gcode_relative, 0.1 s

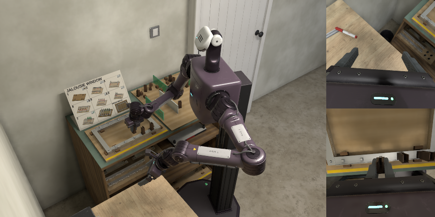R 453 -216 115, 9 -24 -97, -94 -35 0, 15. L 473 274 266, 56 -32 -77, -50 -87 0, 110. Base. Camera 599 1207 1425, -18 -76 -63, -97 25 -2

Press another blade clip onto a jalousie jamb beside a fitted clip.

T1 G91 G1 X1.1 Y-1.6 Z-11.5 A0.0 B0.0 C0.0 S0.3
